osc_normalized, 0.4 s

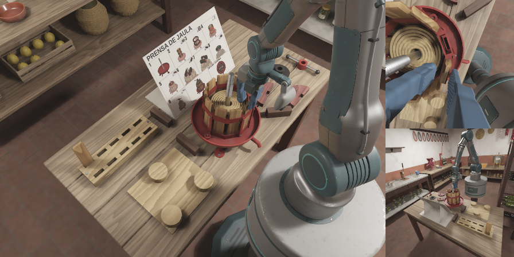R 335 -183 236, 0 0 -100, -100 6 0, 26. Base. Camera 98 430 1029, 35 -43 -83, -79 -62 -1

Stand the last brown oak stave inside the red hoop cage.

[0.098, 0.350, 0.210, 0.000, 0.000, 0.000, 0.42, 0.000, 0.000, 0.000]
